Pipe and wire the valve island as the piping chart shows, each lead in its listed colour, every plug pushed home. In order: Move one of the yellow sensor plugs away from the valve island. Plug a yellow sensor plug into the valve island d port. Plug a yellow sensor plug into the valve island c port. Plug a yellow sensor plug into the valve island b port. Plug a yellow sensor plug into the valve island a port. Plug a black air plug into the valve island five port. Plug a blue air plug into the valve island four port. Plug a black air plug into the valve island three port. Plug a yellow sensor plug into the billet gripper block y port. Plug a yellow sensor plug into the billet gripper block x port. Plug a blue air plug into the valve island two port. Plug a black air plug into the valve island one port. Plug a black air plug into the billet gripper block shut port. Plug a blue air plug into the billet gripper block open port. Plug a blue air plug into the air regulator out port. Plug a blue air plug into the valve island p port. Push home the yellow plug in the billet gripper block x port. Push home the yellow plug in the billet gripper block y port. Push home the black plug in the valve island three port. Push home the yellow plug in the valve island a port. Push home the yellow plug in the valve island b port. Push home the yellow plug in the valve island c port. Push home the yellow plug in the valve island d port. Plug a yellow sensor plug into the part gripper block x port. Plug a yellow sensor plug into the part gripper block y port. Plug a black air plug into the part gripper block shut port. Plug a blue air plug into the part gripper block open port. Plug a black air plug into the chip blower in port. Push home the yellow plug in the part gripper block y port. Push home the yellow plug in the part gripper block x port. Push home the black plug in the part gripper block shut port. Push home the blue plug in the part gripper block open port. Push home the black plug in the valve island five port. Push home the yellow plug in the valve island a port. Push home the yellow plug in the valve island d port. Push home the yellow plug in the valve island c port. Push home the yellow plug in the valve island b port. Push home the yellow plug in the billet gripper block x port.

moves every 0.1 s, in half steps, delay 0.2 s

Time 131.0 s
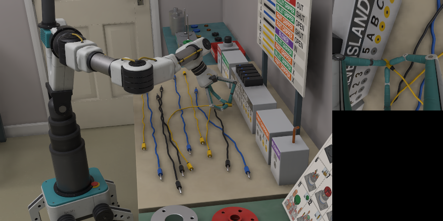C527 R555719672554583490417555509013t500489667i512505668m487506668e467647600

hold
R496492488497498498500
R495484472495496497500t500501499i496499498m503499498
R489472445493492493500t500502499m504499498
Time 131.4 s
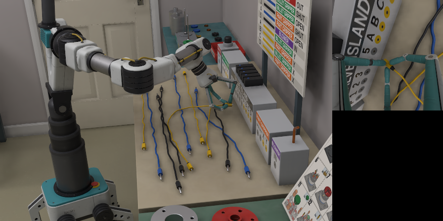C527 R555719672554583490417555509013t500488667i512506668m487506668e467647600

R486462421491488489500
R484462395487486484500
R482468382485482483500
R483484378483482482500
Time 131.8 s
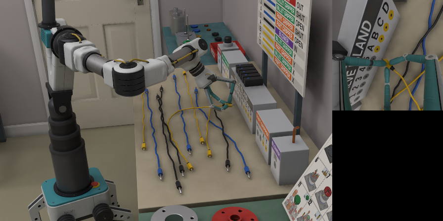C527 R554714661559580489419559502012t500490666i512505668m487506667e460646594

R486498385485482483500t500500501m503500499
R496512401486484486500t500499501i497500499
R508520423491488489500
R521522451493492493500
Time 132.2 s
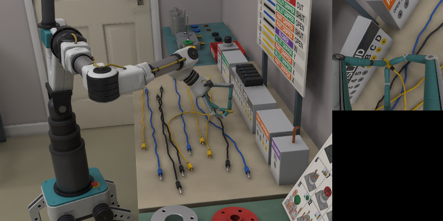C527 R553712641568572489427567488012t500490666i512505668m487506668e441645583

R527522475496496495500i498500499m502500499
R526516491
R520510499t500499500
hold
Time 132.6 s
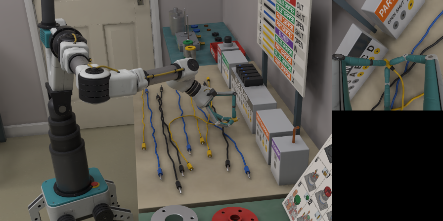C527 R557716632572569489430569482013t500489667i512506668m487506668e435644580

R503498502
Rt500501500i497499499m503500499
Rt500502499i496499498m504499498
hold
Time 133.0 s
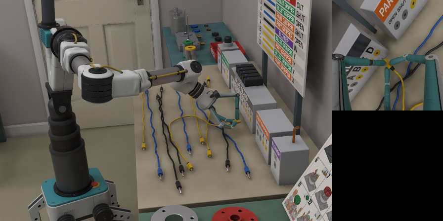C527 R559717632572569489431570482013t500488667i512506668m487506668e437644581

hold
R508498503496496502500i497499498
R518500502492494504500t500499501i497499499m503500499
R531502504490492508500
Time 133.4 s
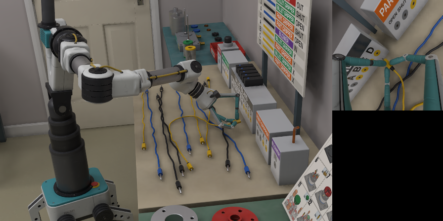C527 R559717632572569489431570481012t500490666i512506668m487506668e437644581

R535502505490492508500i497500499
R531500504492492504500
R522498503i498500499
R513496502497498501500m502500499
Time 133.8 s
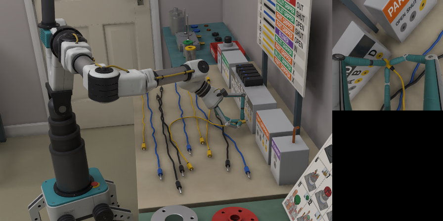C527 R565718632569571489429565474013t500489667i512506668m487506668e442645583

hold
R503496502
R501496503m503499499
Ri497499499
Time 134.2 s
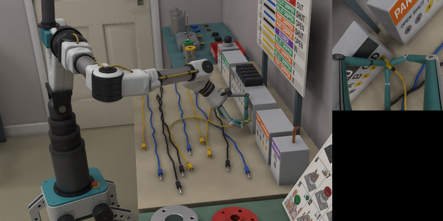C527 R567718633569571488429564472013t500489667i512507668m487507668e444645584

hold
hold
R493496503
R488498504502500501500
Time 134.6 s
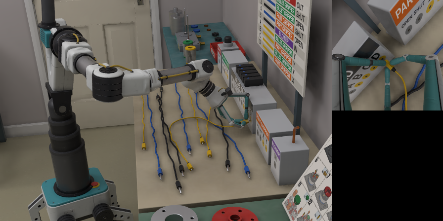C527 R567718633569571488429564472013t500489667i512507668m487507668e445645584

R478500514505502503500
R474502528508504506500i498499499
R474504550513508509500m502500499
R476506568517510514500
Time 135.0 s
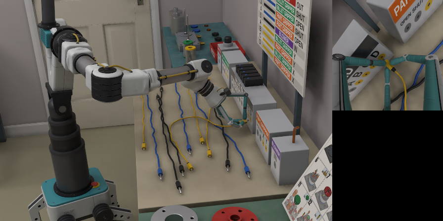C527 R565718634568572489428564474013t500489667i512506668m487506668e444645584

R475510580520512516500
R476510583522512517500i498500499
R478514577520510516500
R481514564517510514500
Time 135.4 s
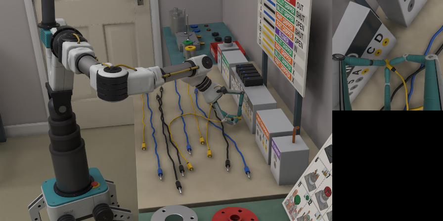C527 R561720645562578493422561485013t500489667i512506668m487506668e448646586

R485522543512506508500
R491524525507504504500e516498508
R495524511t500499500i499500499
R497518505t500497500i500501499m500501499
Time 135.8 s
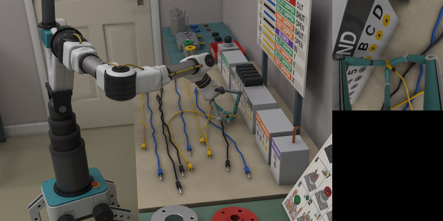C527 R558724656556583498417556495013t500489667i512506668m487506668e454647590

R496512502t500493501i504503500m497503500
Ri504503500
R497500501m496503500
Rt500499500i503502500m497503500
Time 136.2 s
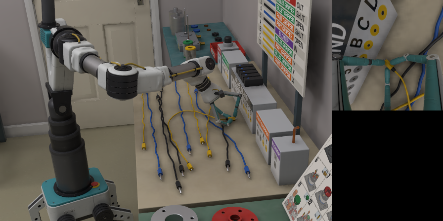C527 R558728657555583498417555496019t500484667i514507667m486507667e455647590

Ri502502500
hold
Ri501502501m499502501
Ri501502501
Rm499502502
hold
Ri501502502
hold
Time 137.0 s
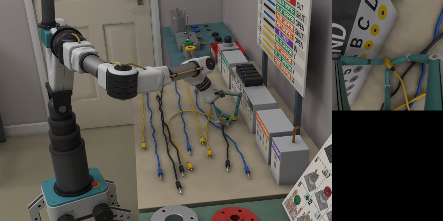C527 R558727657555583498417555496024t500482668i517509667m484509667e455647591

hold
R497502498500506500500
R497502498500512500500i500502502
R498504496500518500500m500502502
R498506496498522499500
R497508498498518499500
